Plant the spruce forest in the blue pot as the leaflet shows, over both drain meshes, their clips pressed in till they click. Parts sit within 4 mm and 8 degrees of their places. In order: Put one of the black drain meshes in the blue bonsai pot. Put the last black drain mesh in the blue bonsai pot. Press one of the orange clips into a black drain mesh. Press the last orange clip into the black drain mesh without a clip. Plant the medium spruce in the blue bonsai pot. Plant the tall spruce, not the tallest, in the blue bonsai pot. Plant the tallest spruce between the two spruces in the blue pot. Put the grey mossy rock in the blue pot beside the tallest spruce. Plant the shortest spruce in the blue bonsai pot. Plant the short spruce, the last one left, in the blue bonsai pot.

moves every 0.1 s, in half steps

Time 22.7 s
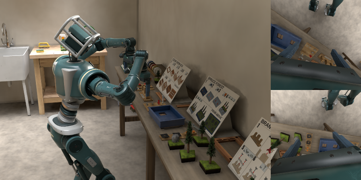C520 R508647654500600501444499583110e486625590 L491646747500600500444500583110e434603794

hold
R500496500 L500496500
R500484500e500484500 L500484500e500484500
R500468500e500468500 L500468500e500466500
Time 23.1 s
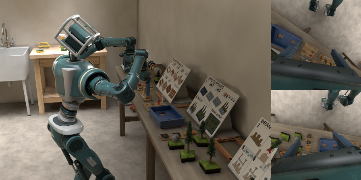C520 R508646654500600501444499583110e486624590 L491645747500600500444500583110e434602794

R500454500e497448499 L500452500e500454500
R500444500e492434498 L500446500e499452498
R501444502e493438500 L500446500e499452498
R500456500e498452501 L500456500e500456500
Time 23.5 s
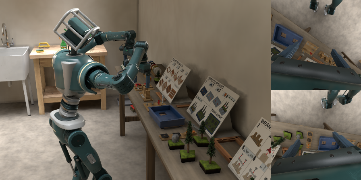C520 R508633654500600501444499583110e485611590 L491633747500600500444500583110e434592793

R500460500e503460501 L500458500e500456500
R500458500e503460501 L500458500e500458500
R500458500e500458500 L500458500e500458500
R500460500e502462499 L500460500e500460500
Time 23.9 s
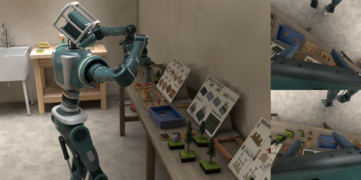C520 R509625654500600501444499583110e485603590 L491624747500600500444500583110e434583793

R500470500e508478502 L500470500e501464502
R500484500e511496503 L500484500e502476503
hold
hold
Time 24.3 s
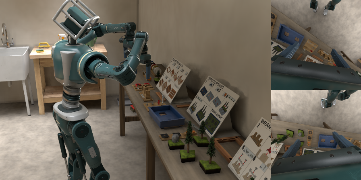C520 R509622655500600501444499583110e486600590 L491621747500600500444500583110e434578794

hold
hold
hold
B503497494
B511490481
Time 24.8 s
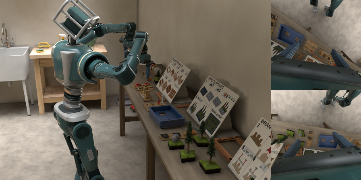C520 R508622654500600501445499583110e486600590 L492621747500600500444500583110e435578794

B519481465
B526473452
B530469444
B533467441
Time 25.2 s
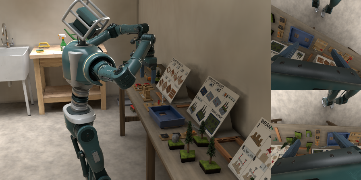C520 R518622634500600501458499591110e486600577 L515621729500600500457500590110e461578786

B532467441
B529470447
B523477457
B515485471
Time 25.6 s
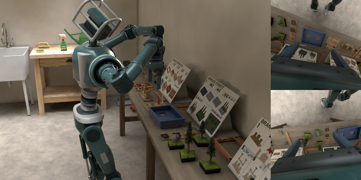C520 R524622614500600501471499596110e484600561 L535621708500600501471499596110e492578771

B506493487
hold
hold
hold
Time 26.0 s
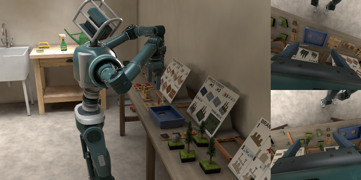C520 R523622613500600501472499596110e483600559 L535621707500600500472500596110e495578768

hold
hold
hold
hold
R504516507500508500460e493488500 L487504517500498500500
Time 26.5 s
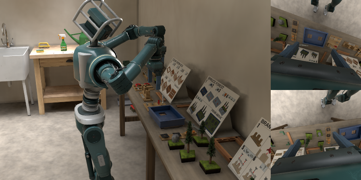C520 R523622613500600501472499596110e483600559 L536621706500600500472500596110e495578768

R508534514500518500460e486478499 L470510536500496500500
R511552523500528500460e482462501 L454516560500494500500
R516566528500536500462e491454508 L441520574500492500500
R519572528500540500500e505466509 L436522581500490500500
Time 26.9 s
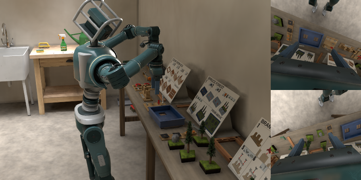C520 R526632617500600500491500600078e480593559 L527624717501600500468500595110e489579782

R517572529500538500500e522486510 L436524581501490502500
R518572531502540499500e530490512 L435524582501492502500
R518572531502540499500e532480516 L433524583501492502500
R517570532501540497500 L433524583499490503500
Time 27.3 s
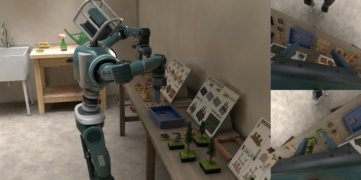C520 R530646622500600500516500599058e486589562 L515628732501600500462500593110e476583799

R517570532499540498500 L433524583499490503500
R517568532500540500500 L435522582500490500500
R517568532502540499500 L436522581500492500500
R515568530502540499500 L435522582501492502500e396534547
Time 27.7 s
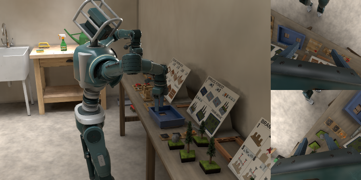C520 R533661629500600500543501590058e496581570 L501633750501600500456501590110e457591813

R515568530502540499500 L435522582501490502500e390534537
R517568532500540500500 L435522582501490502500
R517570532499540498500 L436522581501492502500
R518572534501540497500 L437522579501492502500
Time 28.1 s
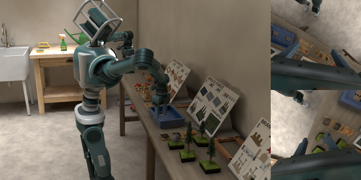C520 R536677636500600499570501571058e510579581 L486638769500600500449500586110e432600820

R519574533502540499500 L443522573500492500500
R518576531500540500500 L455516557500492500500
R519578533500540500500 L468510540
R519576533502540499500 L484506521503498501500
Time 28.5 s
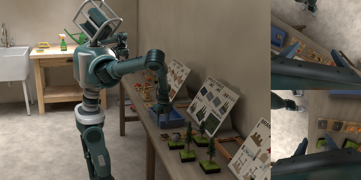C520 R540694643499600499587501548058e524584594 L476642781500600499445501584110e413607819

R517570529501536497500
R513556522499528498500e535518560
R509538516500520500500e528496572
R505518509e515488549 L500500500
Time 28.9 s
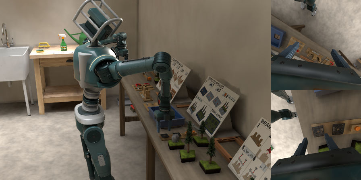C520 R543706648500600500596501529058e532589607 L475642782500600500445500583110e413608818

hold
hold
hold
R499478498e490492478
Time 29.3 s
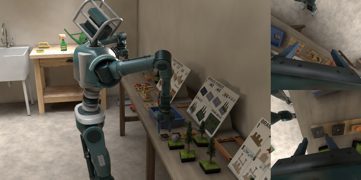C520 R543707649500600500596500528058e532588610 L475642782500600500445500583110e413608818

R495452496e477486453
R489424493e462480427
R486406488e451468424
R480400482e442458429
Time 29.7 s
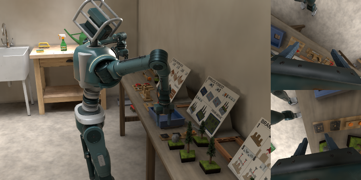C520 R541692647500600500596500528058e525583597 L475642782500600500445500583110e413608818

R475400473
R470404464
R465406460
R464412459
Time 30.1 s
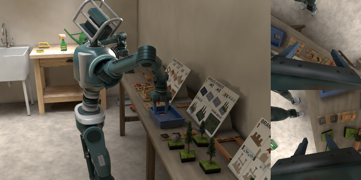C520 R535671640500600501596500528058e510576582 L475642782500600500445500583110e413608818

R466418462
R473438470
R481456479498500501500
R491478489
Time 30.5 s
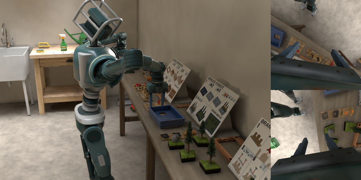C520 R529657634500600501596500527058e496578571 L475642782500600500445500583110e413608818

hold
R499500498
hold
R500500500
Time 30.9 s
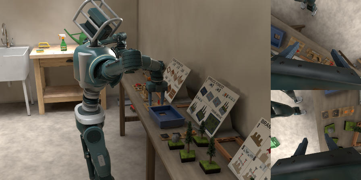C520 R529657633500600500596500527058e495578570 L475642782500600500445500583110e413608818

hold
R502500499
R502498496500502500500
R504498491502504499500
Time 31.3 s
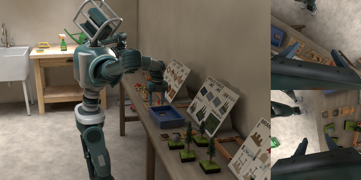C520 R529656633500600500596500527058e495578570 L475642782500600500445500583110e413608818

R505498488502508499500
R507498484502510499500
R508498482503510498500e479512484
R508498479503512498500e475516482
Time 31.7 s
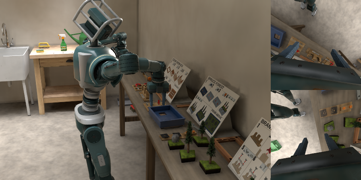C520 R531656630501600502598499521058e492581567 L475642782500600500445500583110e413608818

R508498479503514498500e477524481
R507500480504514500500e478532478
R507502480507514500500e478536478
R507504484507514500500e481540479
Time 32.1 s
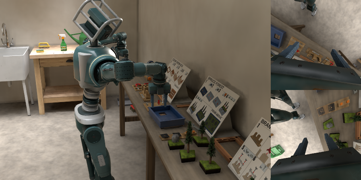C520 R532656625502600507600498509058e487588563 L475642782500600500445500583110e413608818

R506508490508514502500e488546484
R506510494508512502500e491554484
R504510500509508504500e495554487
R504512507509506504500e502556492
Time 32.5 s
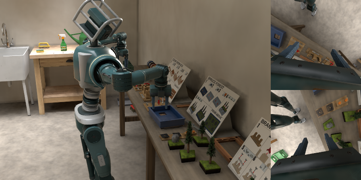C520 R533658624500599514600500501058e485598560 L475642782500600500445500583110e413608818

R506514515509504504500e509556495
R508514521509500504500e519554501 L500500500
R509512527508498505500e524556505
R509510532505496504500e534550510
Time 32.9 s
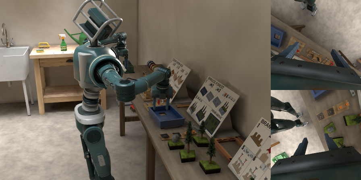C520 R535661628498598519600502501058e488610560 L475642782500600500445500583110e413608818

R510506536504492502500e540540516
R511504538501490502500e542534520
R511502538498490501500e547524525
R511498538496488500500e547518525
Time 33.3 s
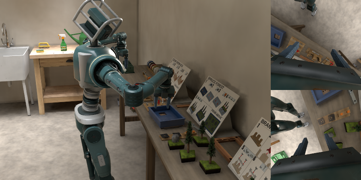C520 R537662636494598520600504507058e497617564 L475642782500600500445500583110e413608818

R511494535495486499500e546510526
R510494533494486497500e545502529
R513492530491488496500e544492528
R512490525491488496500e540492528
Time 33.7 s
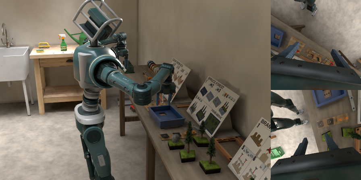C520 R540660644495599513598503518058e507618570 L475642782500600500445500583110e413608818

R512490521490490494500e535488528
R511490519490490494500e532482523
R509490516490492494500e529482525
R509490511490492494500e524486521
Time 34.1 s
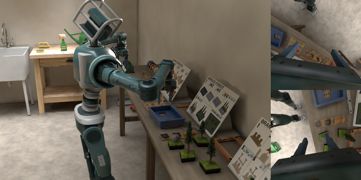C520 R542658648498600505597501524058e514615575 L475642782500600500445500583110e413608818

R507490508491494496500e519484517
R506494503494496497500e513488513
R505494504496498498500
R504498502496498498500
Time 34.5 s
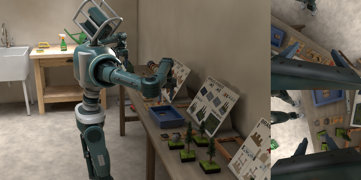C520 R543657649500600501596500527058e517612578 L475642782500600500445500583110e412607818

hold
hold
hold
R500518500
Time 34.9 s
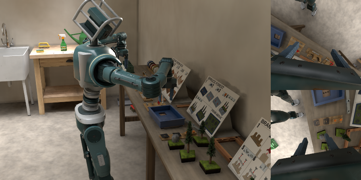C520 R543657649500600500596500527058e517612579 L475642782500600500445500583110e412607818

R501542502
R502570503
R505588504
R505598504
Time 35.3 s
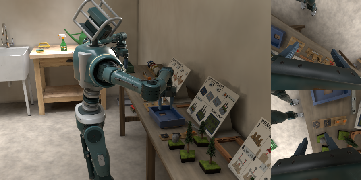C520 R544673649500600499596500527058e517617579 L475642782500600500445500583110e412607818

R505600504503500501500e501528506
R503600505e501528506
R504600502e502530508
R504594502
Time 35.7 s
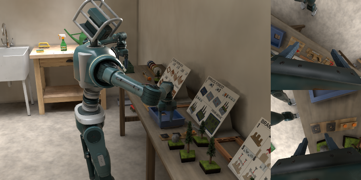C520 R545694650500600500596500527058e518623581 L475642782500600500445500583110e413608818

R504586502
R502566503
R501544502
R501522502
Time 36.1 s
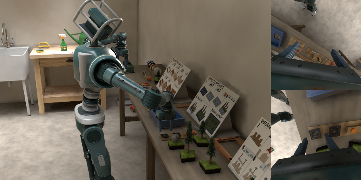C520 R545707650500600500596500527058e518629583 L475642782500600500445500583110e413608818

hold
hold
hold
R501516497
R501532497
